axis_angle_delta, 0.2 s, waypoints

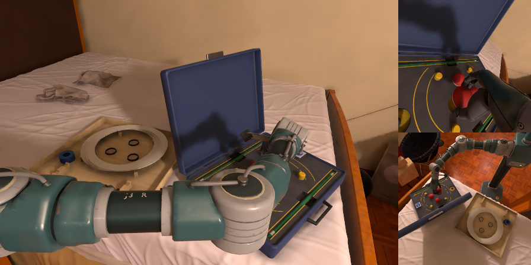R 480 -654 113, 0 0 -100, 100 -8 0, 53, tips 15 11 125, 24 79 126, 6 79 125, -10 43 57, -21 41 52. Base. Camera -179 -452 648, 85 2 -53, 5 -100 4

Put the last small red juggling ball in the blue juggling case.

position: 0.0 -2.0 -1.4; rotation: -0.95 -0.23 -0.20 0.5; gripper: 3.9; thumb: 0.1 0.7 -0.1; index: 0.0 -0.4 0.0; middle: 0.0 -0.4 -0.1; ring: 0.0 0.0 0.0; little: 0.0 0.0 0.0
